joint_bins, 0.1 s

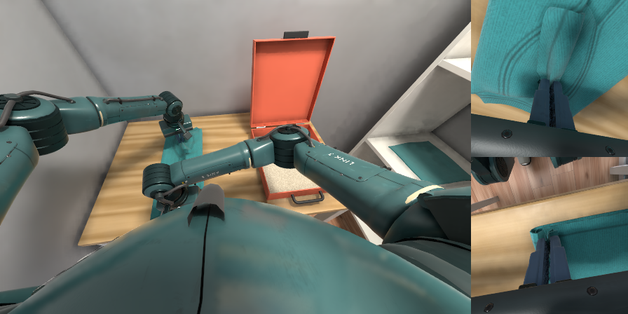R joints 65 -8 -97 90 -114 95 -79, 287 104 26, 0 -14 -99, 0 99 -14, 5. L joints 85 19 -113 62 83 -63 68, 605 166 33, 20 12 -97, -34 94 5, 3. Torso joints 415. Base. Camera 103 -10 534, 60 -8 -80, -13 -99 0

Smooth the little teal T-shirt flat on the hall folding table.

127 132 130 133 126 122 128 57 129 129 127 130 127 127 129 58 128 128 128 128
